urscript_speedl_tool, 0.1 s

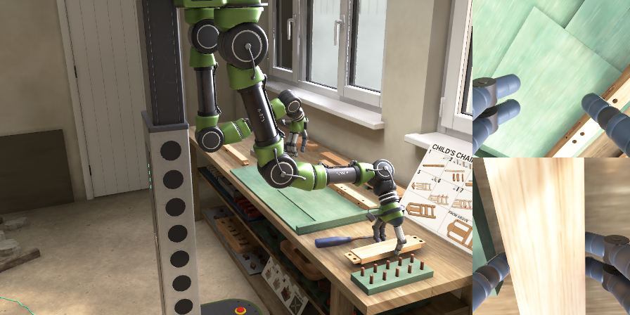R 463 745 1268, 0 100 0, -35 0 94, 53, tips 0 -39 145, 12 31 146, -12 31 146. L 240 588 1787, 0 100 0, 63 0 77, 51, tips 0 34 145, 12 -34 147, -12 -33 146. Base. Camera 774, -1 32 95, 100 3 0

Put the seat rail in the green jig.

speedl(in_tool([0.026, -0.020, -0.110, 0.01, -0.02, 0.09]), a=5) # right
rq_move(177) # right
set_thumb([0.000, 0.000, 0.000]) # right
set_index([0.000, 0.000, 0.000]) # right
set_middle([0.000, 0.000, 0.000]) # right
speedl(in_tool([0.000, 0.000, 0.000, 0.00, 0.00, 0.00]), a=5) # left
rq_move(152) # left
set_thumb([0.000, 0.000, 0.000]) # left
set_index([0.000, 0.000, 0.000]) # left
set_middle([0.000, 0.000, 0.000]) # left
set_base([0.000, 0.000, 0.00])
